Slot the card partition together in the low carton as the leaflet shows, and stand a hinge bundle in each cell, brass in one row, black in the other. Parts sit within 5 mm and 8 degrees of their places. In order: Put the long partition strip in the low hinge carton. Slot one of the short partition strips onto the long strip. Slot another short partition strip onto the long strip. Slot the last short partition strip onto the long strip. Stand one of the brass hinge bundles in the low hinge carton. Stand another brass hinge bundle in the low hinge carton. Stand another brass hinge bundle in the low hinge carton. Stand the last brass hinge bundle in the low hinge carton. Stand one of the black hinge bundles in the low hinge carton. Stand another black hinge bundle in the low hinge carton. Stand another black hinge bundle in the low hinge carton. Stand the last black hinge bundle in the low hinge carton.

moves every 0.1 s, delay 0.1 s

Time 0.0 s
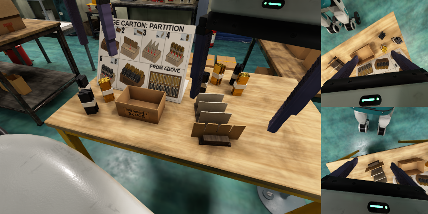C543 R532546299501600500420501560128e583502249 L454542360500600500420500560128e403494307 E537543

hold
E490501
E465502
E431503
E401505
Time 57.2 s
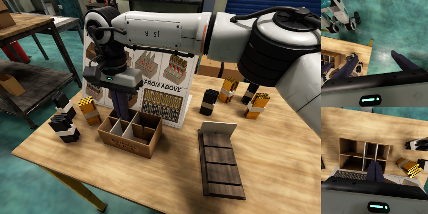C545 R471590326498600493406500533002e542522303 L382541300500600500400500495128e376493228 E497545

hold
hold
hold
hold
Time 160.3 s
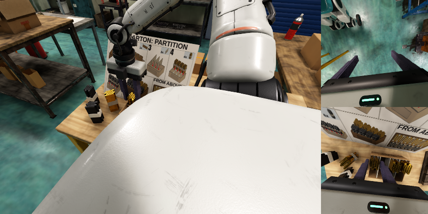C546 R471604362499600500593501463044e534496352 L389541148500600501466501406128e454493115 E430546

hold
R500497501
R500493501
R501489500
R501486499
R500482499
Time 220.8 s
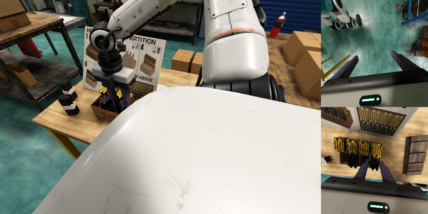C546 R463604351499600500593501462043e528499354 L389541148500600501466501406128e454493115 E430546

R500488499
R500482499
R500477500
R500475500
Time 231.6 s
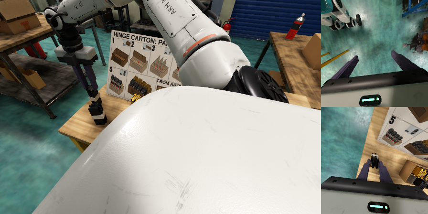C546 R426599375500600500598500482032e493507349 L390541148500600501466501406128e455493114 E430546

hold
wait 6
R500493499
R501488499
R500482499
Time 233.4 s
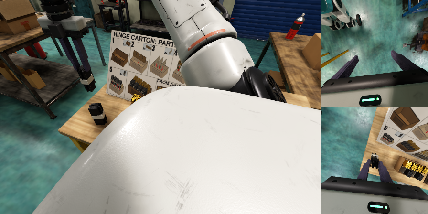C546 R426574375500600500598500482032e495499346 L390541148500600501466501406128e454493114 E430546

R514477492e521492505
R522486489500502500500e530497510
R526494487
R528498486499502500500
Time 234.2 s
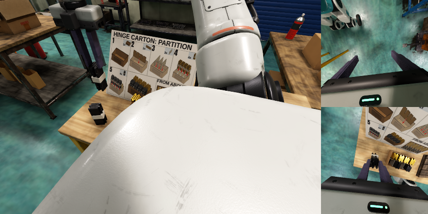C546 R445567365499600500597501476032e517494350 L390541148500600501466501406128e454493115 E430546

R528498484
R528498484499502500500
R527498484499503499500
R527498484500503499500
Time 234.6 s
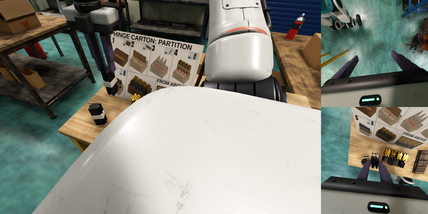C546 R457566358499600500596501473032e531495351 L389541148500600501466501406128e454493115 E430546

R528498484500503499500
R528498485
R526498485499502499500
R526498486499503499500
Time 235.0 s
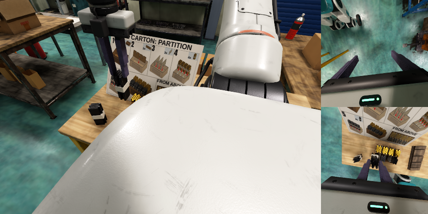C546 R469566351500600501595500469032e543499352 L389541148500600501466501406128e454493115 E430546

R527498485500503500500
R527498485500503500500
R527498485500503499500
R526500486499502499500e522509494
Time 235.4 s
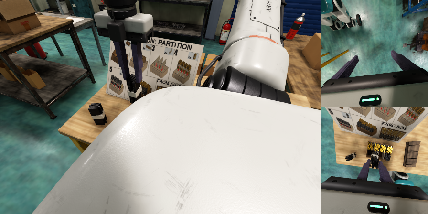C546 R480566345499600500594501465032e553508352 L389541148500600501466501406128e454493115 E430546

R524504487499502499500e523502490
R517510491
R508514495
R502513499
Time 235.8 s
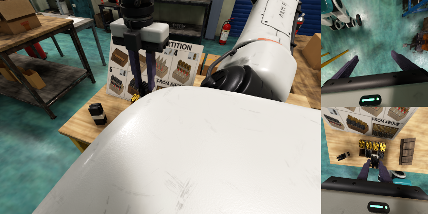C546 R489571340500600500593500463032e562510349 L389541148500600501466501406128e454493115 E430546

R501510500
R501508501
R501507500
R500508500
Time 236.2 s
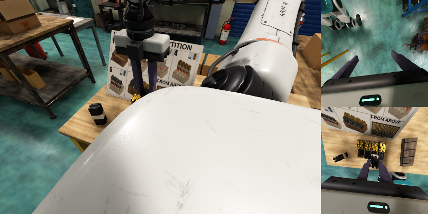C546 R489576341501600500593499463032e563510348 L389541148500600501466501406128e454493114 E430546

R500508500
R500506500
R499503500
R500501500
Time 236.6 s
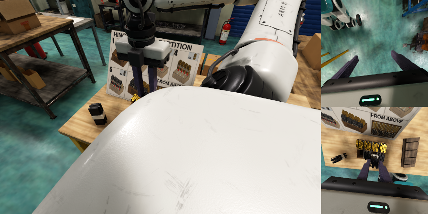C546 R489580341501600500593499463032e563510348 L389541148500600501466501406128e454493114 E430546

R500500500
R500499500
hold
hold
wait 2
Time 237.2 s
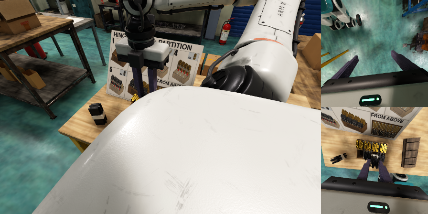C546 R489581341501600500593499463032e563511349 L389541148500600501466501406128e454493114 E430546

R500498499
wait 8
R500499500
R500500501
R500500501
R499499500
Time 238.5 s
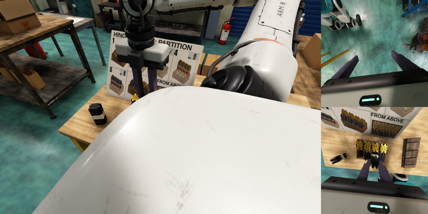C546 R489581341501600500593499463032e563511349 L389541148500600501466501406128e454493114 E430546

R499499500
hold
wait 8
R500499500
R500500500
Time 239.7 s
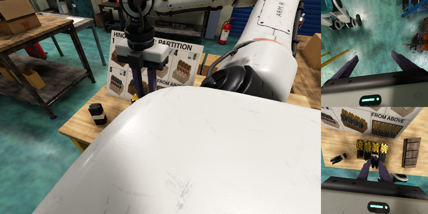C546 R489582341501600500593499463032e563511349 L389541148500600501466501406128e454493114 E430546

R501500499
R501500499
R500500500
R500501500
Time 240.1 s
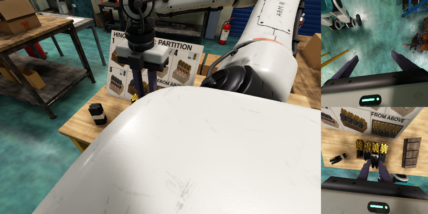C546 R489582341501600500593499463032e563511349 L389541148500600501466501406128e454493114 E430546

R500501500
R501501500
hold
R500499499
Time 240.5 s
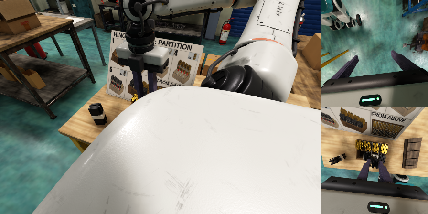C546 R489584341501600500593499463032e563511349 L389541148500600501466501406128e454493114 E430546

hold
hold
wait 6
R500500500
R500501500
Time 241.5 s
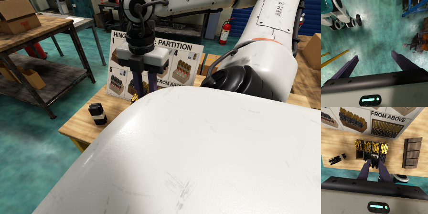C546 R489584341501600500593499463032e563511349 L389541148500600501466501406128e454493114 E430546

R499503499
R499505499
R500506500
R500507500
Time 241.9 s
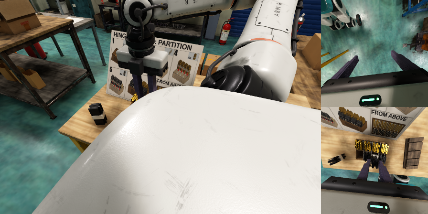C546 R489586341501600500593499463032e562511349 L389541148500600501466501406128e454493114 E430546

R500508500
R501509499
R500509499
R500509499
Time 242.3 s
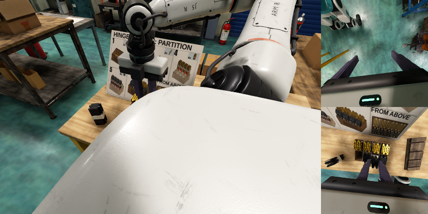C546 R489591341501600500593499463032e562512350 L389541148500600501466501406128e454493114 E430546

R500509499
R501508500
R501506500
R501505500
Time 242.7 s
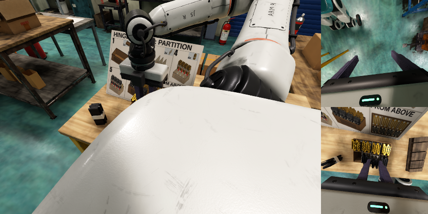C546 R489595341501600500593499463032e561512350 L389541148500600501466501406128e454493114 E430546

R500503500
R499502500
hold
hold
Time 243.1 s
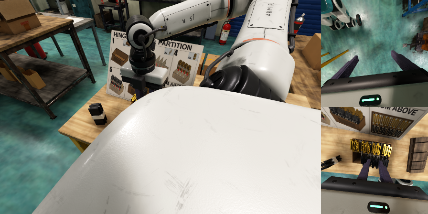C546 R489598341501600500593499463032e560513351 L389541148500600501466501406128e454493114 E430546

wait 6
R500498500500500500509
hold
hold
hold
hold
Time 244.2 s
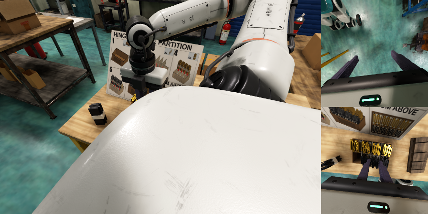C546 R489598341501600500593499463032e560513351 L389541148500600501466501406128e454493114 E430546

R501501499500500500497
hold
hold
hold
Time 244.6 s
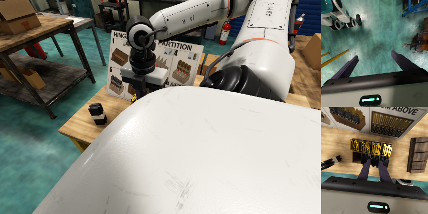C546 R489598341500600500593500463031e561512351 L389541148500600501466501406128e454493115 E430546

hold
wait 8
R500497500
R500494500
R500490501500498500500
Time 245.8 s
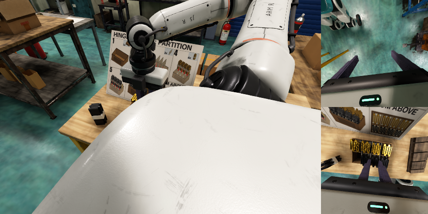C546 R489598341500600500593499463028e561512351 L389541148500600501466501406128e454493115 E430546

R499488501500495500500
R497485501500489500500
R494484501500483500500
R490487502500481500500
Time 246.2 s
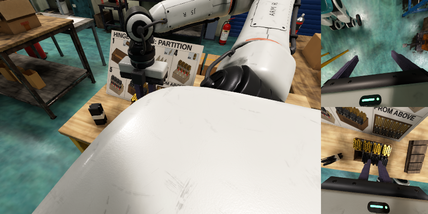C546 R488592341500600500596500471028e561512350 L389541148500600501466501406128e454493115 E430546

R486492502500481500504
R483496502500481500500
R482498503500481500507
R481499504500481500500
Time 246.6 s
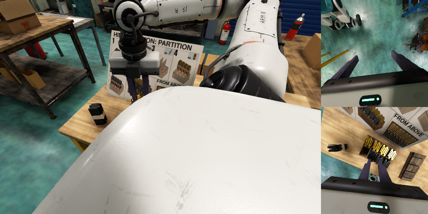C546 R483588342500600500600500500032e556520355 L389541148500600501466501406128e454493115 E430546

R481500503500481500503
R482501503500481500500
R482501504500481500504e471539505
R481500504501481500500e476523504
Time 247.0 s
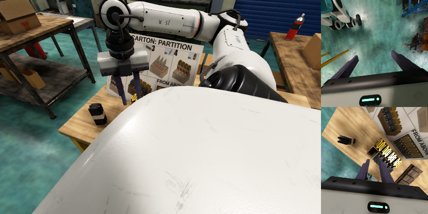C546 R474588343500600499596500529038e545540360 L389541148500600501466501406128e454493115 E430546

R481500503501481501503e476512502
R481499503500481501500e480507502
R481500503500481500503e482502502
R481500503500481500500e480501501
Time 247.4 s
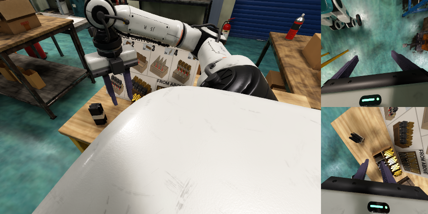C546 R466588345500600499583500556045e535547362 L389541148500600501466501406128e454493115 E430546

R481501502500481500500e482498501
R481501503500481501500e485496501
R481500504500481501500e486495501
R481500503500481501500e484497500
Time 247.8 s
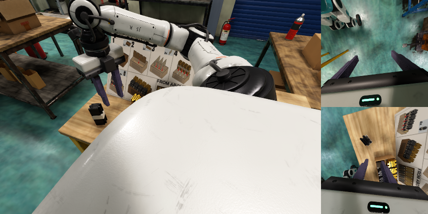C546 R458588346501600499563500577048e526547362 L389541148500600501466501406128e454493115 E430546

R481501503500481501500e486496500
R481501503500480501500e484497499
R481499503500480500500e483497499
R481500503500481500500e484495499
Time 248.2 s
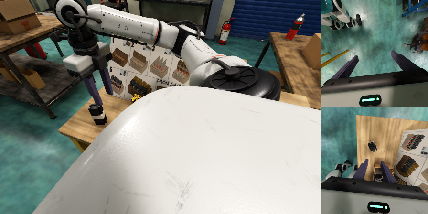C546 R449588347500600499538501593048e519545362 L389541148500600501466501406128e454493115 E430546

R481501503500481501500
R482504503500481501500
R485506503501482500500
R489509502501484500500
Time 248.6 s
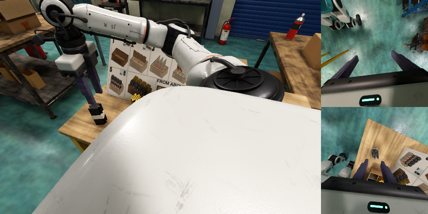C546 R441589348501600499509501600048e512544361 L389541148500600501466501406128e454493115 E430546

R493510501500487501500
R497509501500492501500
R499506501
R499503500
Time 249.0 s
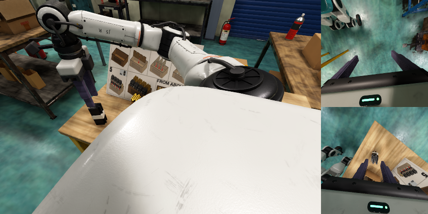C546 R438593349500600499489501599048e510545360 L389541148500600501466501406128e454493115 E430546

hold
R500500500
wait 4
R499500501
hold
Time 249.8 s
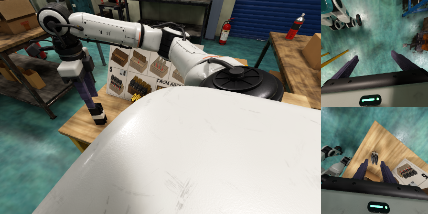C546 R438593349500600500489500599048e510546360 L389541148500600501466501406128e454493115 E430546

R500500500
hold
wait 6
R499506499500500500497
R497513499
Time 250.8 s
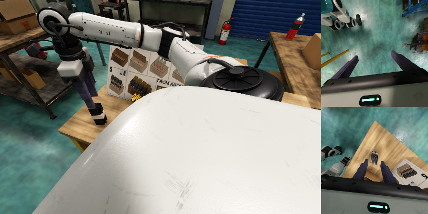C546 R437593349500600500489500599048e510546360 L389541148500600501466501406128e454493115 E430546

R498517499
R499516499
R500509499
hold
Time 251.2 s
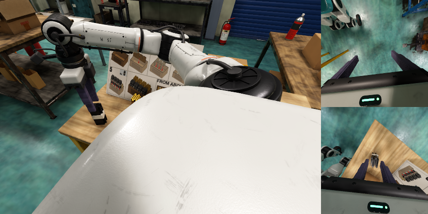C546 R437600349500600500489500599045e510548360 L389541148500600501466501406128e454493115 E430546

R500500500
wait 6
R500500500500500500460
R500500500500500500460
R500500500500500500460
hold
hold
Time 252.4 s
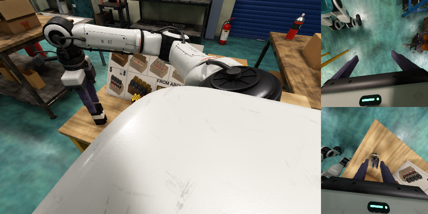C546 R437601348500600500489500599037e510548360 L389541148500600501466501406128e454493115 E430546

R500500500500500500490
R500500500500500500490
R500500500500500500490
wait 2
R500499500
R500498500
R500496500
R500495500
R500493500
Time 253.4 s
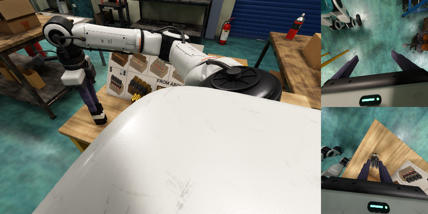C546 R437600348500600500489500599032e510548360 L390541148500600501466501406128e455493115 E430546

R500493499
hold
R499495500
hold
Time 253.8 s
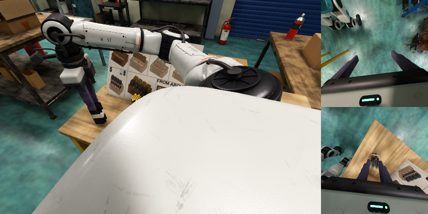C546 R437599348500600500489500599032e510547360 L389541148500600501466501406128e454493115 E430546

hold
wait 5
R501494499
R501489499
R500483499
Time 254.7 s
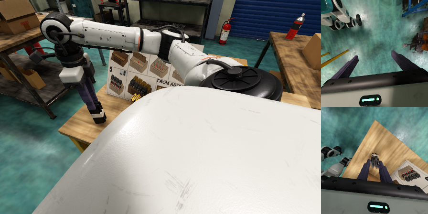C546 R437598348500600500489501599032e510547360 L390541148500600501466501406128e455493115 E430546

R500479499
R500474499e497485501
R501471499500499500500e499477502
R500469500500494500500e497477501
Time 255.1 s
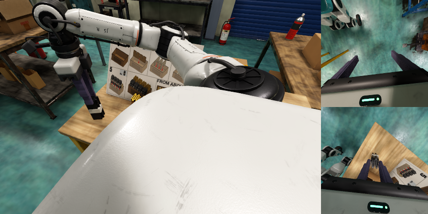C546 R437590348500600499489501599032e508544360 L390541148500600501466501406128e455493114 E430546

R500469501500488500500e497477501
R501469501500485500500e500476499
R503470500500483501500e503478500
R505471500500483501500e505481500
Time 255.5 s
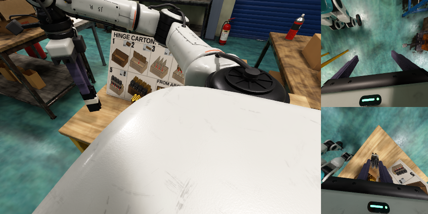C546 R437577348501600499474501597032e508534360 L389541148500600500466500406128e455493114 E430546

R509473500500483500500e507482500
R518482499500483500500e516489502
R526490498500482500500e521496503
R529495498500482500500e526502504
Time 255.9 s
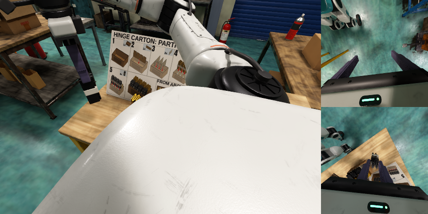C546 R442567348500600499450501586032e512527361 L390541148500600501466501406128e455493115 E430546

R528497498500483500500e524502503
R528499498500483499500
R529499499500483499500
R530498499500483500500
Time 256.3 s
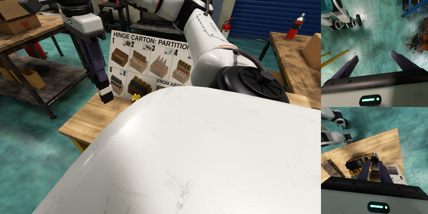C546 R454566348500600500428500570032e523527362 L389541148500600501466501406128e454493115 E430546

R529499499500483500500
R527502499500483499500
R524505500500484499500
R515510500500488500500
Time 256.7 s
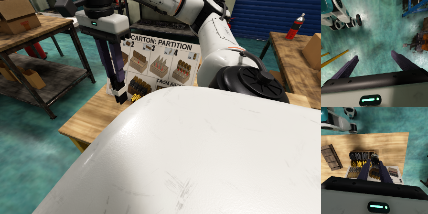C546 R467567347500600500413500548032e534530362 L389541148500600501466501406128e454493115 E430546

R506514499499493500500
R501513499
R500509499
R500508500
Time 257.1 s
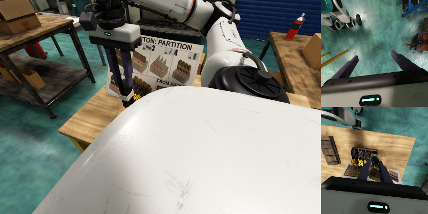C546 R471573347500600499407501537032e540532361 L389541148500600501466501406128e454493114 E430546

R500508500
R501508500
R501507499
R500505499
